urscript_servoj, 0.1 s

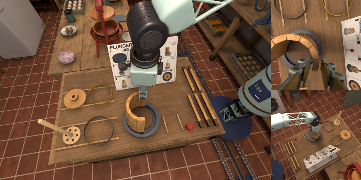R joints -1 45 77 -3 60 -163, 937 3 1067, -2 -5 -100, -25 -97 5, 30. Torso joints 155. Camera 1009 291 1593, -6 -50 -86, -99 16 -2
servoj([-0.0207, 0.7808, 1.3411, -0.0544, 1.0405, -2.8409])
rq_move(212)
set_torso([0.155])

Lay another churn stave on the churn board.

servoj([-0.0206, 0.7804, 1.3527, -0.0547, 1.0215, -2.8398])
